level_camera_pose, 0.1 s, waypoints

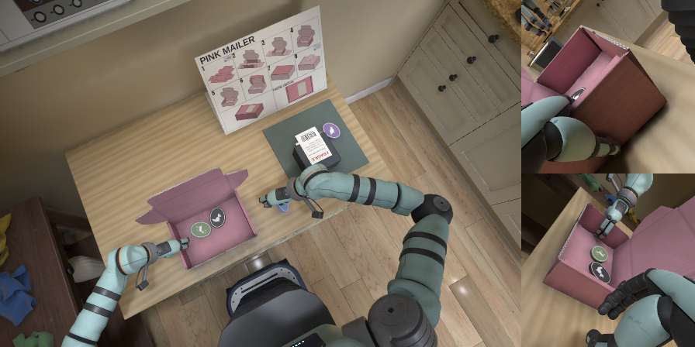R 45 945 170, 0 100 -1, -100 0 -9, 22, tips 14 26 103, 18 58 104, 4 64 104. L -269 1054 39, 2 100 2, -89 3 -46, 5, tips 13 -46 103, 17 -63 105, 4 -64 104. Base. Camera 1940, 0 96 27, 100 0 0
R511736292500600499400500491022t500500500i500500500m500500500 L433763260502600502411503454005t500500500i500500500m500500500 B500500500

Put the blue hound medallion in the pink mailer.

R513736294500600499400500490021t499498502i500497501m499494501 L433764260503600502411503454000t503487494i500504499m500501500
